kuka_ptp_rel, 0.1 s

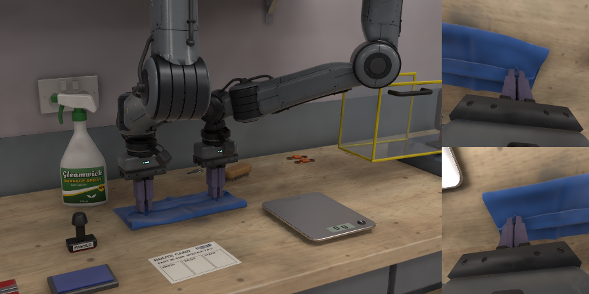R joints -6 2 -49 83 15 -78 38, 262 19 31, 0 0 -100, 6 100 0, 6. L joints -20 8 -11 97 -17 -76 25, 281 199 32, 0 0 -100, 8 100 0, 8. Torso joints 742. Base. Camera -767 684 510, 80 -53 -29, -55 -83 0

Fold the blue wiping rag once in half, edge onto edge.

R: PTP_REL {A1 -0.05, A2 0.02, A3 0.14, A4 0.14, A5 -0.08, A6 -0.10, A7 -0.08}
R: GRIP(27.0)
L: GRIP(5.1)
